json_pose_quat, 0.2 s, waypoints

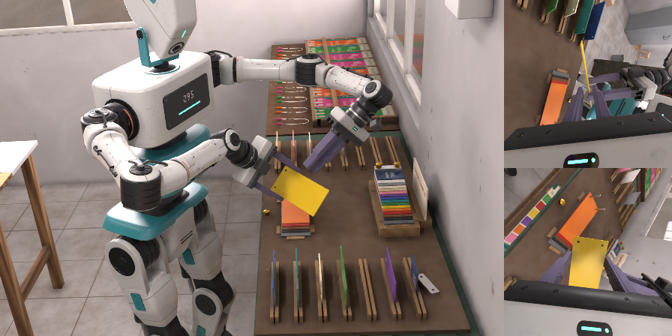R 408 56 182, 30 64 -70, 29 64 71, 79. L 468 91 229, -52 -51 -69, -30 -64 70, 22. Base. Camera 1165 -1301 1039, -48 75 -46, 86 51 -7
{"right": {"position": [0.408, 0.056, 0.182], "rotation": [0.084, 0.198, 0.902, 0.375], "gripper": 0.079}, "left": {"position": [0.468, 0.091, 0.229], "rotation": [0.342, 0.885, -0.246, -0.198], "gripper": 0.022}, "base": [0.000, 0.000, 0.000]}

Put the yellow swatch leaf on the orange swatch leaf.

{"right": {"position": [0.407, 0.057, 0.182], "rotation": [0.085, 0.198, 0.902, 0.374], "gripper": 0.069}, "left": {"position": [0.468, 0.094, 0.230], "rotation": [0.343, 0.885, -0.246, -0.197]}, "base": [0.000, 0.000, 0.075]}
